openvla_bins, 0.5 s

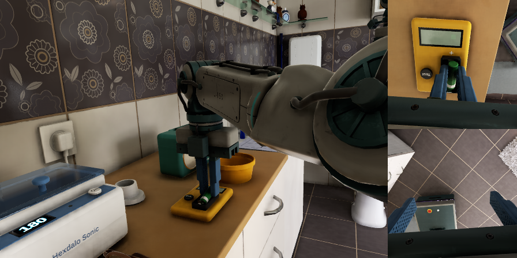R 630 -198 874, 6 98 20, 96 -12 26, 110. L 30 116 539, 6 98 21, 86 5 -50, 13. Camera 267, -6 -98 -20

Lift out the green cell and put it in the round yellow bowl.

128 128 128 128 128 128 255 128 97 125 128 128 128 19
